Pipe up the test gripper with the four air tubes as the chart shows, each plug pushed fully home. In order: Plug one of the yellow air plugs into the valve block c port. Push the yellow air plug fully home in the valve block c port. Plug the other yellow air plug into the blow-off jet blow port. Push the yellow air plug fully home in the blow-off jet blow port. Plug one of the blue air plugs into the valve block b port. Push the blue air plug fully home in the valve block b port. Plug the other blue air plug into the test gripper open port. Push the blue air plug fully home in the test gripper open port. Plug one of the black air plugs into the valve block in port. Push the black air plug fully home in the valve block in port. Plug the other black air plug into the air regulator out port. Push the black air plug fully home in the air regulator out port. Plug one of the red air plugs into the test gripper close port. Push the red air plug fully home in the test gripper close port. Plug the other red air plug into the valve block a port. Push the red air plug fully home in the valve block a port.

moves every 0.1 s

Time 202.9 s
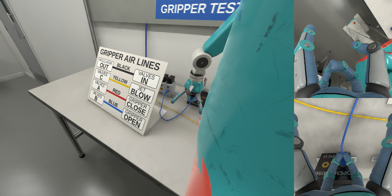C535 R556590371504600506482495598088t500405609i595500609m500507623r492500624e589476349 L423452265500600500554500584050t500532623i573500623m500468623r517500579e411430202 E443535

R504498503
R502497500
R499497498m500499500r502500499
R498498496r504500498
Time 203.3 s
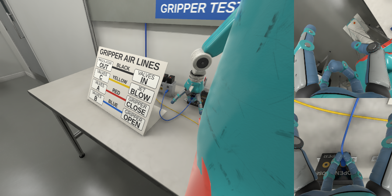C536 R555590370505600507482494598088t500405609i595500609m500508623r491500624e588475349 L423452265500600500554500584050t500532623i573500623m500468623r517500579e411430201 E443535

R497498494r503500499
R497498495
Rr504500498
hold
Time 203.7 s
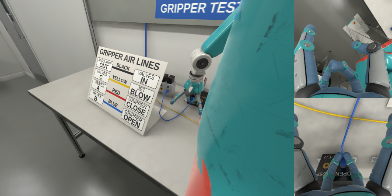C536 R554590369505600507482494598090t500405609i595500609m500510625r488500625e588475349 L423452265500600500554500584050t500532623i573500623m500468623r517500579e411430201 E443535

hold
Rm500506500r494500500
hold
Rm500506500r494500500
Rm500506500r494500500
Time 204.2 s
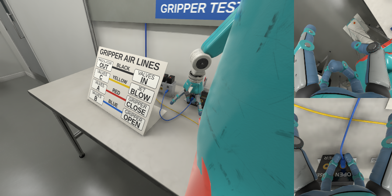C536 R554590368505600507482494598095t500405609i595500609m500514624r483500625e588476349 L423452265500600500554500584050t500532623i573500623m500468623r517500579e411430201 E443535

Rm500506499r494500499
Rm500506499r494500499
Rm500506499r494500499
Rm500507499r494500499
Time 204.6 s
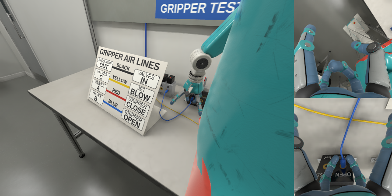C536 R554590368505600507482494598101t500405609i595500609m500520623r477500624e588476349 L423452265500600500554500584050t500532623i573500623m500468623r517500579e411430201 E443535

Rm500508500r495500499
hold
hold
hold
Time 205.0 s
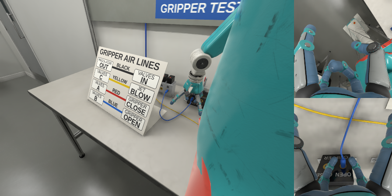C536 R554590368505600507482494598108t500405609i595500609m500528623r473500623e588476349 L423452265500600500554500584050t500532623i573500623m500468623r517500579e411430201 E443535

R499487498500498500500
R498476496500497500500
R497471492500495500500
R496470487500493500500
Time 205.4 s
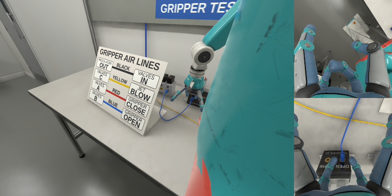C536 R553582367505600507478494597109t500405609i595500609m500528623r472500623e589468348 L423452265500600500554500584050t500532623i573500623m500468623r517500579e411430201 E443535

R496471480500490500500
R495473474499489500500
R493477466499489501500
R493481462499489501500
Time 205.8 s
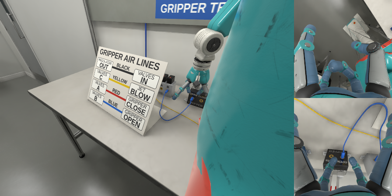C536 R550571356503600508463494593109t500405609i595500609m500528623r472500623e589457347 L423452265500600500554500584050t500532623i573500623m500468623r517500579e411430201 E443535

R495488466500491500500
R497494475500494500500
R498497486
hold
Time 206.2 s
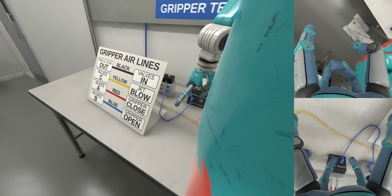C536 R549568345502600508454494589109t500405609i595500609m500528623r472500623e589455346 L423452265500600500554500584050t500532623i573500623m500468623r517500579e411430201 E443535

hold
hold
B498500500
B492500500
